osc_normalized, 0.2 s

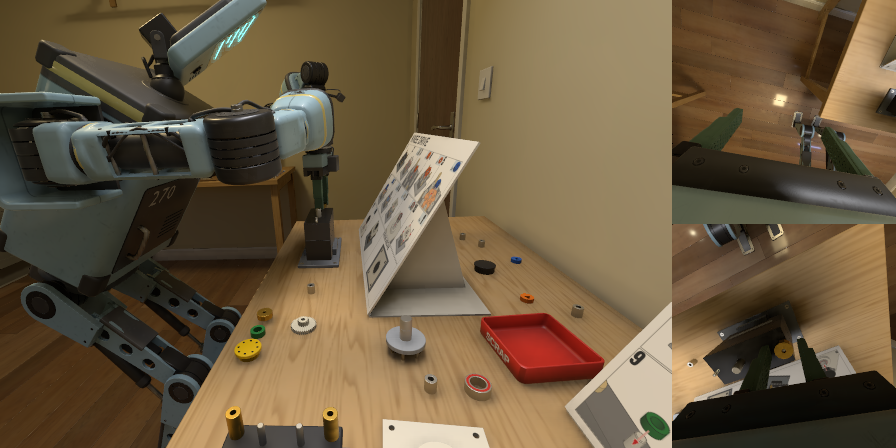R 486 -4 113, 0 0 -100, 17 99 0, 37. L 448 363 248, 0 0 -100, 0 -100 0, 110. Base. Camera 570 -757 297, -6 95 -30, 100 5 -5

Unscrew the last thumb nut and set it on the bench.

[-0.006, -0.001, 0.000, -0.001, 0.000, -0.375, 0.33, 0.000, 0.000, 0.000, 0.000, 0.000, 0.000, -1.00, 0.000, 0.000, 0.000]
